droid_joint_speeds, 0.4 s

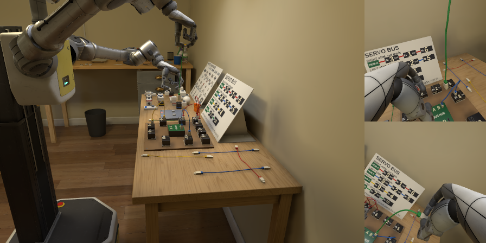R joints 114 56 -84 114 82 -79 84, 636 -70 1203, 0 0 -100, 100 0 0, 0, tips 18 40 122, 19 63 123, 7 48 68, -11 47 60. L joints 60 56 -59 132 44 -73 97, 592 69 994, -1 -42 -91, -100 0 1, 16, tips 16 -28 122, 18 -73 124, 7 -47 80, -11 -44 71. Torso joints 679. Base. Camera 488 -1171 1285, 12 93 -35, 99 -12 1

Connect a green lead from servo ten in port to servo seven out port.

[0.09, -0.01, 0.00, 0.17, 0.05, -0.04, 0.19, 1.00, 0.000, 0.000, 0.000, 0.000, 0.000, 0.000, 0.000, 0.000, 0.000, 0.000, 0.000, 0.000, 0.05, -0.08, -0.07, -0.02, -0.05, -0.04, 0.07, 0.85, 0.000, 0.000, 0.000, 0.000, 0.000, 0.000, 0.000, 0.000, 0.000, 0.000, 0.000, 0.000, -0.002, 0.000, 0.000, 0.000]
